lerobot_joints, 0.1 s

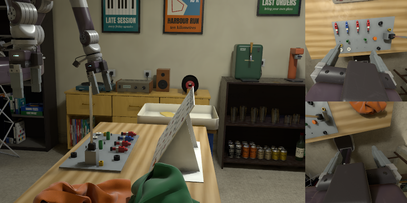R joints 25 9 19 126 0 26 -26, 316 -310 310, 0 0 -100, 0 -100 0, 94. L joints -14 25 20 117 -14 4 13, 427 98 254, 24 -4 -97, -26 -97 -2, 94. Torso joints 880. Base. Camera 797 -1168 466, -12 97 -20, 99 12 2
{"right_j1.pos": 25.4, "right_j2.pos": 9.4, "right_j3.pos": 19.3, "right_j4.pos": 125.5, "right_j5.pos": 0.2, "right_j6.pos": 25.9, "right_j7.pos": -25.6, "right_grip.pos": 100, "left_j1.pos": -14.4, "left_j2.pos": 24.9, "left_j3.pos": 19.6, "left_j4.pos": 117.0, "left_j5.pos": -13.8, "left_j6.pos": 4.3, "left_j7.pos": 13.2, "left_grip.pos": 100, "t1.pos": 880.0, "forward.pos": 0.0, "left.pos": 0.0, "turn_left.pos": 0.0}

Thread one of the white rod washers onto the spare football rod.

{"right_j1.pos": 25.4, "right_j2.pos": 9.3, "right_j3.pos": 19.3, "right_j4.pos": 125.7, "right_j5.pos": 0.1, "right_j6.pos": 25.8, "right_j7.pos": -25.5, "right_grip.pos": 100, "left_j1.pos": -1.2, "left_j2.pos": 26.6, "left_j3.pos": 21.1, "left_j4.pos": 122.9, "left_j5.pos": -32.5, "left_j6.pos": -13.8, "left_j7.pos": 8.9, "left_grip.pos": 100, "t1.pos": 880.0, "forward.pos": 0.1, "left.pos": -0.2, "turn_left.pos": 0.0}
